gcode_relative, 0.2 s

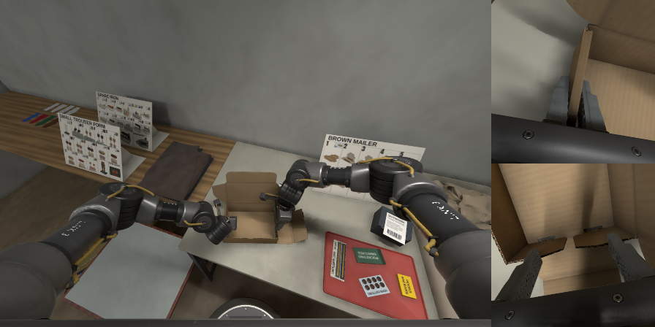R 483 -133 879, 1 11 -99, 100 -1 1, 80. L 501 90 836, 58 -1 -81, -1 -100 1, 12. Base. Head 0 48. Camera 126 0 1621, 67 0 -74, 0 -100 0

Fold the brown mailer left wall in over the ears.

T1 G91 G1 X0.0 Y0.0 Z0.0 A0.0 B0.0 C0.0 S81.4
T2 G91 G1 X0.0 Y0.7 Z-8.5 A0.2 B0.3 C0.3 S7.8
